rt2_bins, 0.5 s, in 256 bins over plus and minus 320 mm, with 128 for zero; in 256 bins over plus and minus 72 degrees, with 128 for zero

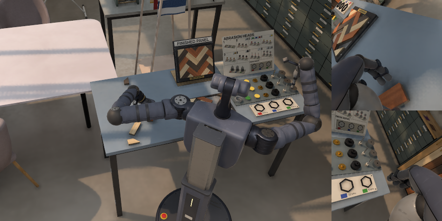R 572 -255 361, 0 0 -100, 100 0 0, 96, tips 15 -12 123, 21 106 124, 4 106 125, -13 107 122, -28 104 102. L 187 463 35, 0 0 -100, -47 88 0, 47, tips 15 -16 124, 24 -78 125, 7 -78 125, -10 -40 66, -21 -39 60. Base. Camera -1034 -210 1530, 63 29 -72, 47 -88 5

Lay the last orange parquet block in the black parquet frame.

0 128 128 128 128 128 128 0 128 128 128 128 128 128 128 128 128 128 128 128 128 128 128 128 128 123 128 128 129 129 128 128 128 128 128 128 128 128 128 128 128 128 128 128 128 128 128 128
